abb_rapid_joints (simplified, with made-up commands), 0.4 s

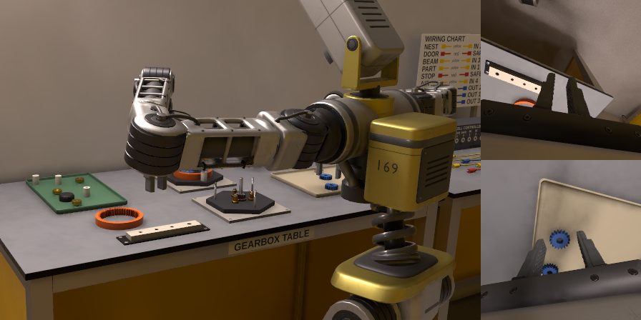R joints 85 79 -91 109 -93 84 -70, 385 -383 906, 0 1 -100, 98 18 0, 50. L joints 113 83 -97 126 102 -101 42, 319 330 1021, 0 0 -100, 4 100 0, 20. Torso joints 398. Base. Camera -666 1165 1409, 65 -72 -25, -73 -68 4
T_ROB_R: MoveAbsJ [84.8,78.8,-91.2,108.6,-92.6,84.3,-70.5], v10, fine, tool0;
T_ROB_R: g_MoveTo 49.9;
T_ROB_L: MoveAbsJ [113.1,82.5,-97.4,126.4,101.7,-100.5,42.3], v10, fine, tool0;
T_ROB_L: g_MoveTo 19.7;
Set_torso [397.6];
Set_base [0.0,0.0,0.0];

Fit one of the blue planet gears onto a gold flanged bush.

T_ROB_R: MoveAbsJ [82.3,80.4,-92.2,107.3,-94.2,80.7,-71.7], v80, fine, tool0;
Set_base [-0.2,0.0,0.0];
